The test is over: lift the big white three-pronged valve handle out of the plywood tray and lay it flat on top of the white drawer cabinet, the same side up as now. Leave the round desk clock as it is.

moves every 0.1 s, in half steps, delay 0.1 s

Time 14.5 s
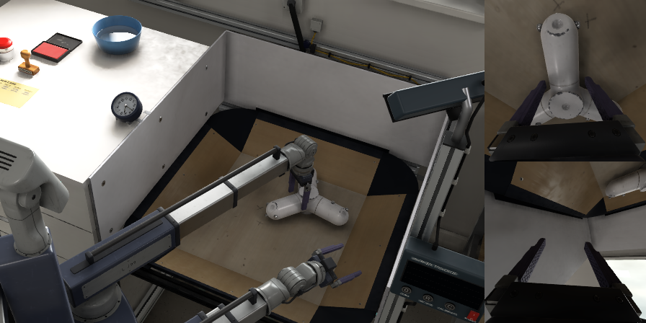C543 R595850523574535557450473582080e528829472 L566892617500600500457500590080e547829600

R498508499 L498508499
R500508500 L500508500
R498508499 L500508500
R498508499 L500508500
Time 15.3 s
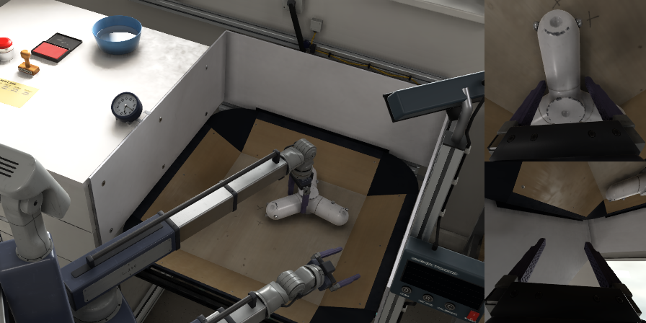C543 R595854523574535557450473582080e528833472 L566896617500600500457500590080e547833600

R498506499 L501506498
R498506499 L498506499
R498506499 L498506499
R500504500 L498504499
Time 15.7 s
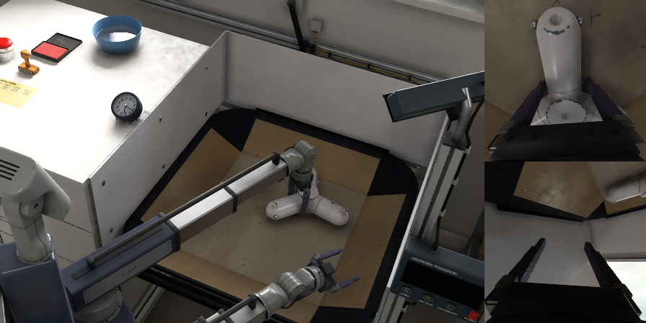C543 R595856523574535557450472582080e528835472 L566897617500600500457500590080e547835600

R500502500 L500504500
R499504497 L500504500
R499504497 L500504500
R499504497 L500504500
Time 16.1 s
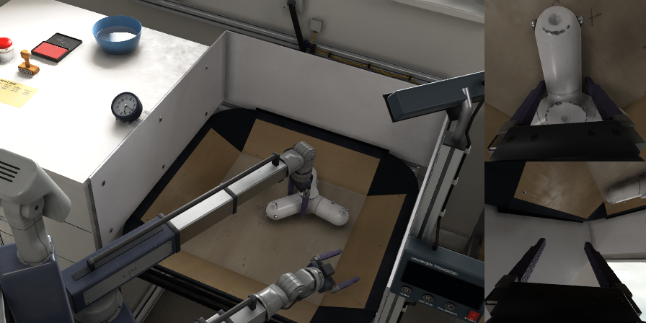C543 R595857523574535557450473582080e528836472 L566899617500600500457500590080e547836600

R500502500 L500502500
L499502497
R500502500 L499502497
L499502497
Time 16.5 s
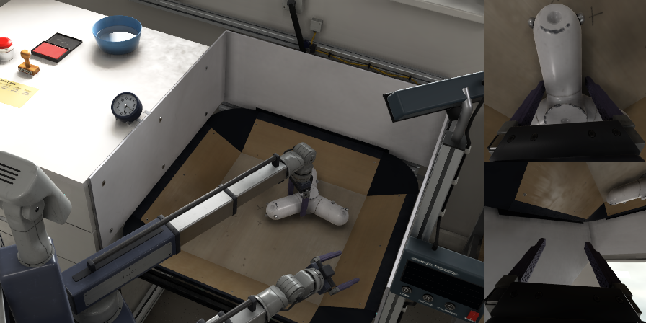C543 R595858523574535557450472582080e528837472 L566899617500600500457500590080e547837600

R498502499 L500502500
hold
R498500499 L500500500
L500500500
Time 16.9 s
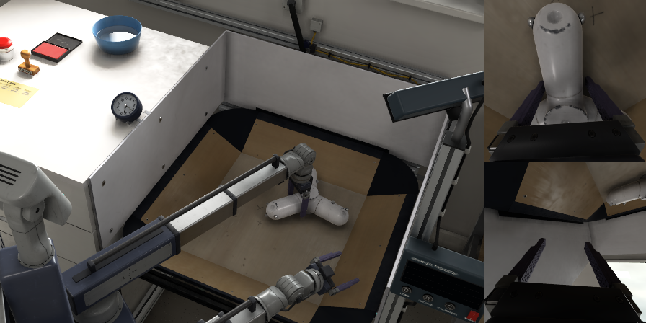C543 R595859523574535557450472582080e528837472 L566900617500600500457500590080e547837600

R501500498
hold
hold
R498498499
